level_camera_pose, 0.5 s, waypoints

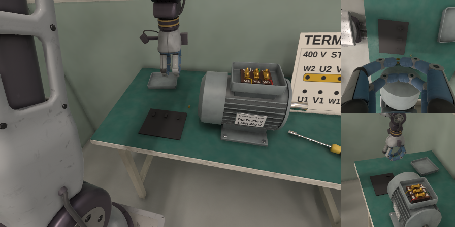R -17 318 540, 0 100 0, 13 0 99, 4, tips 19 -10 130, 18 11 130, -18 6 129, -18 -6 129. Base. Camera 535, -5 68 73, 100 7 0
R496579385500600500513500599004t500500500i500500500m500500500r500500500 B500500500

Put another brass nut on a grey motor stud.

R533565376500600500543500590000t500503498i500495497m500497499r500503499
